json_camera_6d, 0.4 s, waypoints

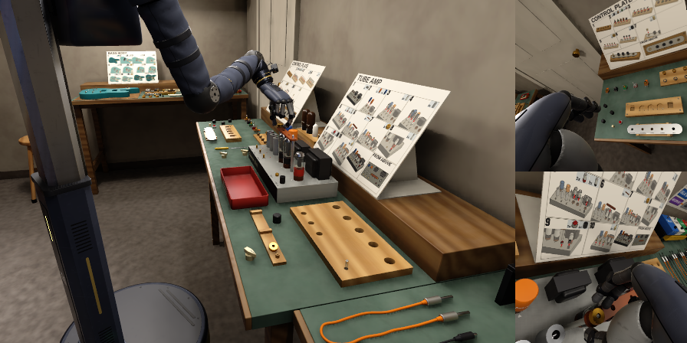R 78 -166 1106, 0 92 38, 80 23 -55, 31, tips 15 24 124, 24 70 125, 6 70 125, -10 41 65, -22 39 58. L -354 -557 1334, 0 92 38, -72 27 -64, 96, tips 15 12 123, 21 -106 124, 4 -106 125, -13 -107 122, -28 -104 102. Base. Camera 450, 0 -92 -38
{"right": {"position": [0.078, -0.166, 1.106], "rotation": [0.596, -0.304, 0.744, 0.803, 0.228, -0.550], "gripper": 0.031, "thumb": [0.015, 0.024, 0.124], "index": [0.024, 0.070, 0.125], "middle": [0.006, 0.070, 0.125], "ring": [-0.010, 0.041, 0.065], "little": [-0.022, 0.039, 0.058]}, "left": {"position": [-0.354, -0.557, 1.334], "rotation": [0.695, 0.275, -0.665, -0.719, 0.266, -0.642], "gripper": 0.096, "thumb": [0.015, 0.012, 0.123], "index": [0.021, -0.106, 0.124], "middle": [0.004, -0.106, 0.125], "ring": [-0.013, -0.107, 0.122], "little": [-0.028, -0.104, 0.102]}, "base": [0.000, 0.000, 0.000]}

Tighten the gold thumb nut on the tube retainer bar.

{"right": {"position": [0.078, -0.166, 1.105], "rotation": [0.135, -0.383, 0.914, 0.986, -0.039, -0.162], "gripper": 0.031, "thumb": [0.014, 0.024, 0.124], "index": [0.024, 0.069, 0.125], "middle": [0.006, 0.071, 0.125], "ring": [-0.010, 0.040, 0.066], "little": [-0.021, 0.039, 0.060]}, "left": {"position": [-0.354, -0.556, 1.334], "rotation": [0.695, 0.275, -0.665, -0.719, 0.266, -0.642], "gripper": 0.096, "thumb": [0.015, 0.012, 0.123], "index": [0.021, -0.106, 0.124], "middle": [0.004, -0.106, 0.125], "ring": [-0.013, -0.107, 0.122], "little": [-0.028, -0.104, 0.102]}, "base": [0.000, 0.000, 0.000]}
